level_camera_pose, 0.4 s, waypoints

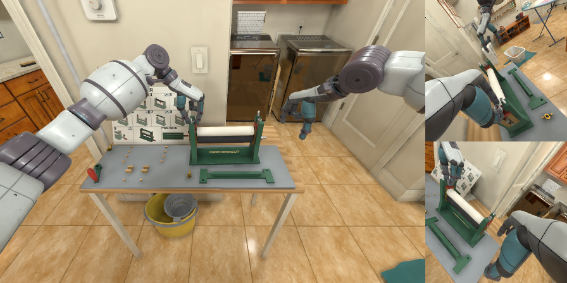R 286 335 515, -4 100 -2, -30 0 95, 56, tips 22 7 153, 22 112 155, 8 54 93. L -80 363 612, 2 100 -2, -100 2 -3, 8, tips 22 -36 153, 24 -73 156, 9 -56 78. Base. Head -4 38. Camera 589, 0 62 79, 100 0 0
R572584379496600498470500595056t500500500i500500500m500500500 L480591403502600498400502497008t500500500i500500500m500500500 B500500500 E500500

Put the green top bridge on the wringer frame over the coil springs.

R557604375490600499485500599033t500516500i500482500 L481579402502600497401502484028t500513500i498484499m500501508
